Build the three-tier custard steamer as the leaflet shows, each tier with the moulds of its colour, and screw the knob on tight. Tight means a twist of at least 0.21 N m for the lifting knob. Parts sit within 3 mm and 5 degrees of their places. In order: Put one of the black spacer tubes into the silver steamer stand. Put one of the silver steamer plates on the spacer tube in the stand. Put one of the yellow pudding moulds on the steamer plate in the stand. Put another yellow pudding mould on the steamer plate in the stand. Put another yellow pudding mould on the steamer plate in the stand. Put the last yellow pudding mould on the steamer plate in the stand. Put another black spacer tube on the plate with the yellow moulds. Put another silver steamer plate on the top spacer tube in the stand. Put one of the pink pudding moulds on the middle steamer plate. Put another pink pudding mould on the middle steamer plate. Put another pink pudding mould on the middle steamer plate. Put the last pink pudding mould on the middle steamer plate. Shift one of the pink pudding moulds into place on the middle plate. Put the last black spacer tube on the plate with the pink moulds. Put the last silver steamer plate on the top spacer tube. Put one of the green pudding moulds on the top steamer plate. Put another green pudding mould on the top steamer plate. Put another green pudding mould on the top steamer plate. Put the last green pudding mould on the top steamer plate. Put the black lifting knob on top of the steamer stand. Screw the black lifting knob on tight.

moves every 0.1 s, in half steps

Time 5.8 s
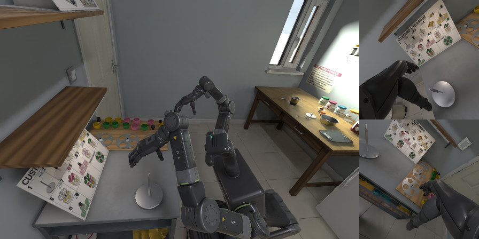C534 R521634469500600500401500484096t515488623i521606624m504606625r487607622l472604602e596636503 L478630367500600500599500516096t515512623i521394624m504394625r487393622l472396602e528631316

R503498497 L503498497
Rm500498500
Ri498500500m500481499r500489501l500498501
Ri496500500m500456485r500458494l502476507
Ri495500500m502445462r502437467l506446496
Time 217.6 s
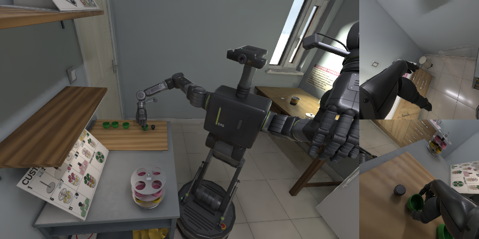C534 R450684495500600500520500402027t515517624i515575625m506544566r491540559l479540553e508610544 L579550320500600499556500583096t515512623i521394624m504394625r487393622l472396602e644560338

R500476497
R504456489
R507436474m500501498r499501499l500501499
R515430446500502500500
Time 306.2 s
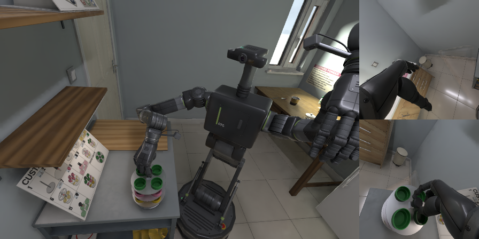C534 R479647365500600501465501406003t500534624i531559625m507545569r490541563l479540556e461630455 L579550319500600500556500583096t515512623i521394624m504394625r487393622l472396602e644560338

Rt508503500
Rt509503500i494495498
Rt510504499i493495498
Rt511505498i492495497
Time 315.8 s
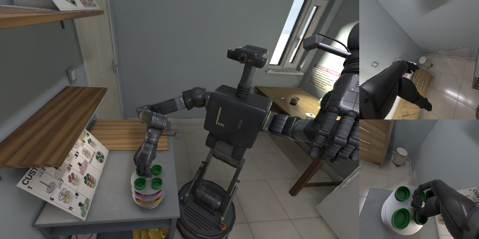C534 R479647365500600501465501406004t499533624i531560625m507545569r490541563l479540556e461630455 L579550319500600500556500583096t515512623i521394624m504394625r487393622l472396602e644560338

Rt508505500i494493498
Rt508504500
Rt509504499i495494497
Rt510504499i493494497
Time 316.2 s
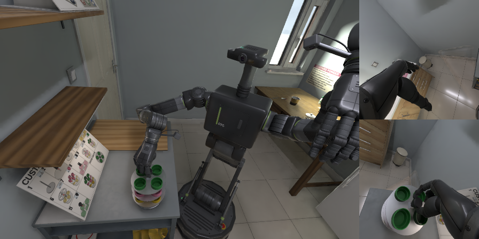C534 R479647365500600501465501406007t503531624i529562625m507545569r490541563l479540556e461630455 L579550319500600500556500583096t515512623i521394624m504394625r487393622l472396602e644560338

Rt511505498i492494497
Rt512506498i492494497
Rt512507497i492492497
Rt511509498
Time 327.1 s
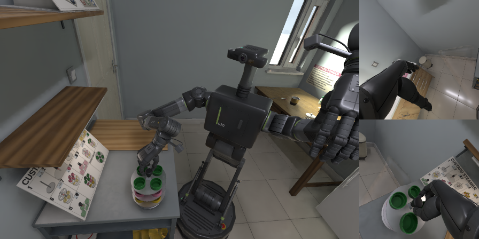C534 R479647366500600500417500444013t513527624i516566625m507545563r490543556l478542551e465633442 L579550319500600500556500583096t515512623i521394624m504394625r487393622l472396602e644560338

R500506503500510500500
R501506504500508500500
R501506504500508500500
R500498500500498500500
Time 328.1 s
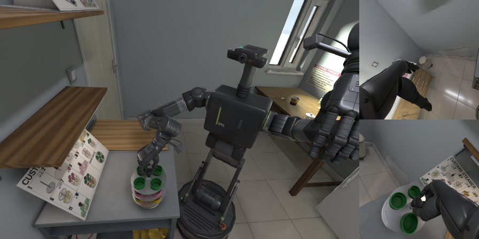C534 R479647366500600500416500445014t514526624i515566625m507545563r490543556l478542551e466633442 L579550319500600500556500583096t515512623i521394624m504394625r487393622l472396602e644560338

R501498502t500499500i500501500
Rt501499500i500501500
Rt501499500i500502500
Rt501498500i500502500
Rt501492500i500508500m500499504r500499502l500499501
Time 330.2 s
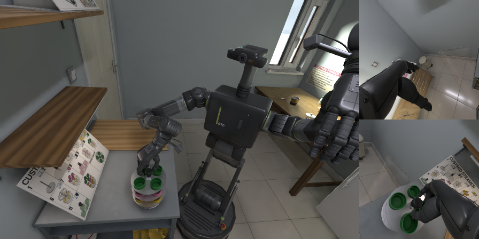C534 R479647366500600500416500446028t515517625i515576626m506543574r490540566l478539560e464630443 L579550319500600500556500583096t515512623i521394624m504394625r487393622l472396602e644560338

hold
R501484502e493478498
R504468505e487458497
R520448515e483440496
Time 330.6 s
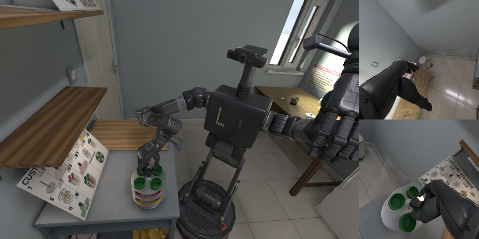C534 R479644366500600500416500446028t515517625i515576626m506543574r490540566l478539560e463626443 L579550319500600500556500583096t515512623i521394624m504394625r487393622l472396602e644560338

R540438529t500498500i500502500e485434494
R563434544t500492500i500508500e485416494
R575442553i500508500e487398497
R575452553e493398498
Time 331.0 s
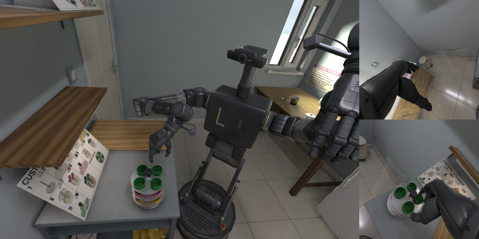C534 R492631375499600499416499446038t515510625i515583626m506544574r490540566l478539560e460610442 L579550319500600500556500583096t515512623i521394624m504394625r487393622l472396602e644560338

R561460546e500412497
R541474531e502442499
R524486519e503462500
R512492508e503482497
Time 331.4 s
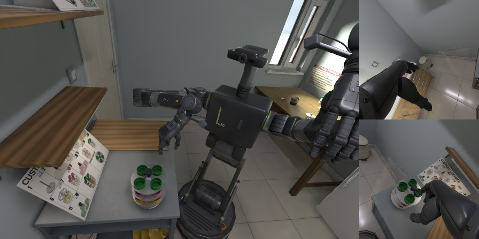C534 R499627380499600499416499446039t515509625i515584626m506544574r490540566l478539560e460597442 L579550319500600500556500583096t515512623i521394624m504394625r487393622l472396602e644560338

hold
hold
hold
hold
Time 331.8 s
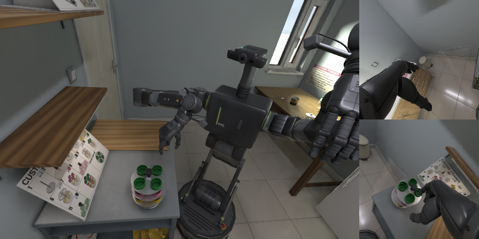C534 R499627380500600500416500446039t515509625i515584626m506544574r490540566l478539560e460596441 L579550319500600500556500583096t515512623i521394624m504394625r487393622l472396602e644560338

hold
hold
hold
hold
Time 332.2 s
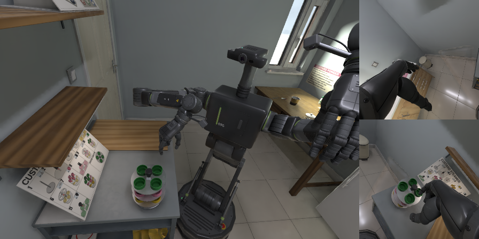C534 R499627380500600500416500446039t515509625i515584626m506544574r490540566l478539560e460596441 L579550319500600500556500583096t515512623i521394624m504394625r487393622l472396602e644560338

done
